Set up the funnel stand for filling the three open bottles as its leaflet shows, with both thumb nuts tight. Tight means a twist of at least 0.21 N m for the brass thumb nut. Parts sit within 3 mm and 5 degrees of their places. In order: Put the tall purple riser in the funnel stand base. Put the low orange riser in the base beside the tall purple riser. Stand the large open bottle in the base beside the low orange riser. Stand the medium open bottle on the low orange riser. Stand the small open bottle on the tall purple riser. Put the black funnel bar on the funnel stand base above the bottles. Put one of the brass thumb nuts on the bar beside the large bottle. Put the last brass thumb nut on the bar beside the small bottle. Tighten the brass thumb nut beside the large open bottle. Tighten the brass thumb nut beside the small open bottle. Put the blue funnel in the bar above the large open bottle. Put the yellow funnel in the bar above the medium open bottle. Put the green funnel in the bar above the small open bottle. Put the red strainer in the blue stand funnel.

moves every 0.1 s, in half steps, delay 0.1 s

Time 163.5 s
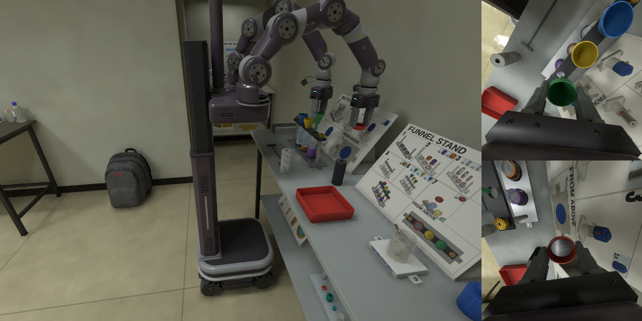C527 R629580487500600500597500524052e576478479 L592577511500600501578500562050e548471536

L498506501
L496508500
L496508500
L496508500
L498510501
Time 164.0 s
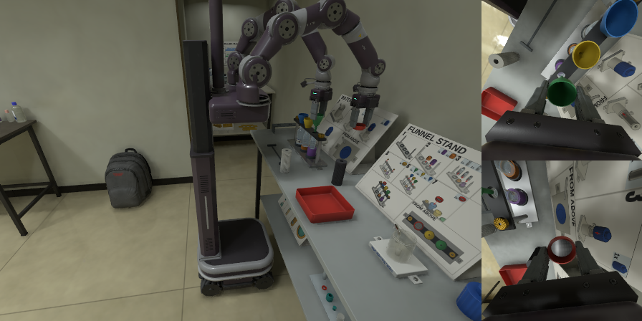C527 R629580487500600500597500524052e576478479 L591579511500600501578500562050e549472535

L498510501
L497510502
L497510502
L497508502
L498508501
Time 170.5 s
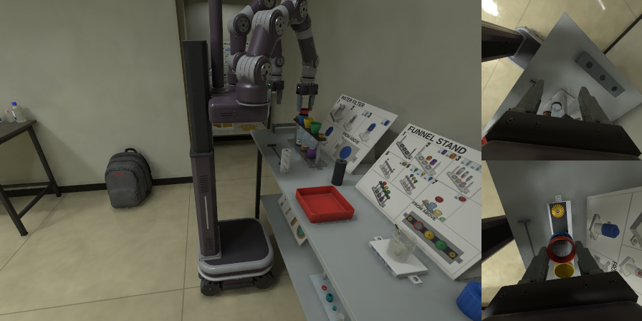C527 R585580548500600500597500524052e552473512 L551582586500600500578500562067e530459577

R497510499
R497510499
R497508499
R495508498
R496506498
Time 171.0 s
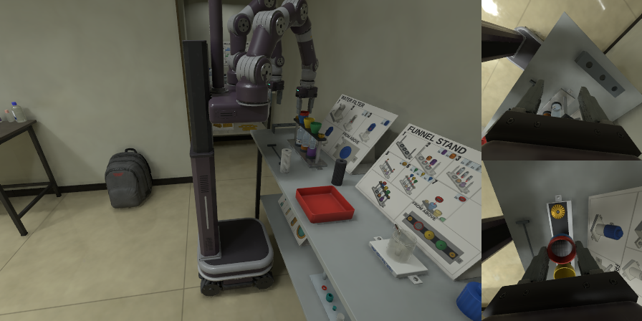C527 R585584548500600500597500524052e553475513 L551582586500600500578500562067e530459577

hold
hold
R498500497500500500517
hold
R499500498
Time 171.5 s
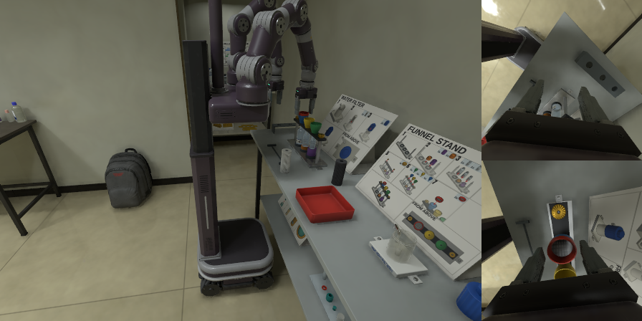C527 R585584548500600500597500524069e553476513 L551582586500600500578500562067e530459577

hold
R497496499 L499498498
R494482497 L509498516
R490466494 L520498539
R473452492 L531498558
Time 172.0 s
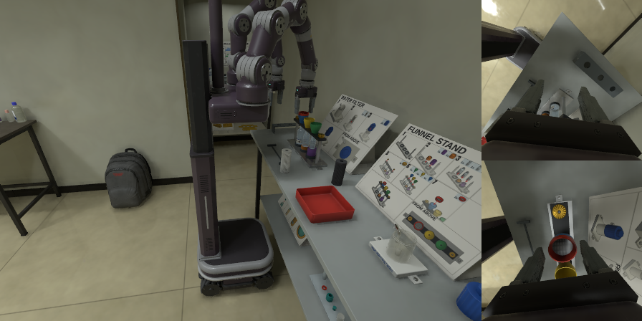C527 R584582548500600500597500524069e553475513 L553582589500600500578500562067e530459578

R454444492 L537498566
R443446489 L532500556
R443452489 L522500538
R456466491 L511498519
R471480493
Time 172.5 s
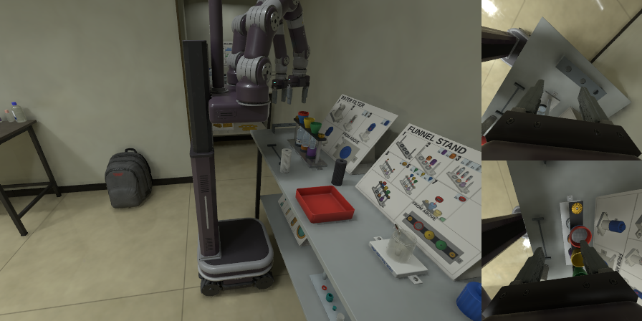C527 R573570546501600501597499524069e543464506 L560582603500600500578500562067e535462586

R484490495
hold
hold
hold
hold
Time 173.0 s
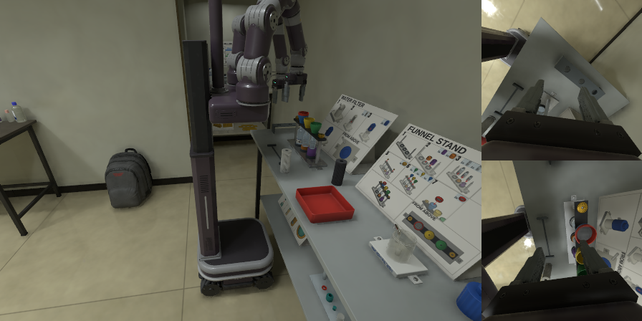C527 R570567546500600500597500524069e540462505 L561582604500600500578500563067e535462586

hold
hold
hold
hold
hold
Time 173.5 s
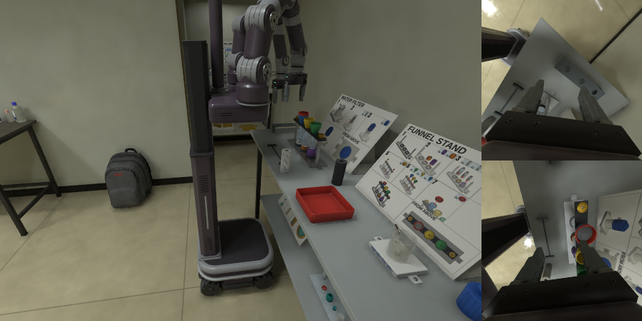C527 R570567545500600500597500524069e540462505 L561582604500600500578500562067e535462586

hold
hold
hold
hold
hold
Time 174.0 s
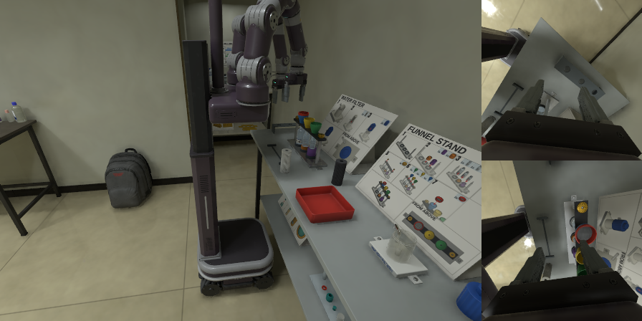C527 R570567545500600500597500524069e540462505 L561582604500600500578500562067e535462586

done
